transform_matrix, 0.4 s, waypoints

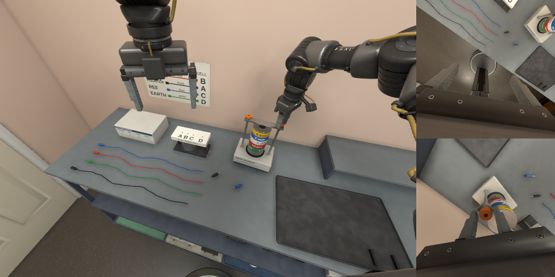R 638 -365 282, 0 0 -100, -55 84 0, 34. L 453 59 529, 0 0 -100, 0 -100 0, 110. Base. Camera 131 -7 740, 69 -6 -72, -9 -100 0
right matrix: -0.835 -0.550 -0.003 0.638 -0.550 0.835 -0.004 -0.365 0.004 -0.002 -1.000 0.282; gripper: 0.034
left matrix: 1.000 0.000 -0.001 0.453 0.000 -1.000 0.001 0.059 -0.001 -0.001 -1.000 0.529; gripper: 0.110
base: 0.000 0.000 0.000

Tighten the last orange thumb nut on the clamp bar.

right matrix: -0.224 -0.974 -0.003 0.638 -0.974 0.224 0.001 -0.364 0.000 0.003 -1.000 0.282; gripper: 0.015
left matrix: 1.000 0.001 -0.001 0.453 0.001 -1.000 0.001 0.059 -0.001 -0.001 -1.000 0.529
